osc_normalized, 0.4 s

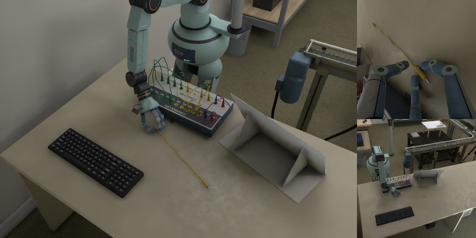R 522 148 16, 28 64 -72, -30 -65 -70, 30, tips 0 -27 147, 19 8 144, -21 7 145. Base. Camera 1334 813 1147, -58 -39 -71, -56 83 0

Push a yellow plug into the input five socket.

[0.001, 0.002, -0.003, 0.000, 0.000, 0.000, 0.38, 0.000, 0.000, 0.000, 0.028, 0.041, 0.015, -0.014, 0.039, 0.013, 0.000, 0.000, 0.000]
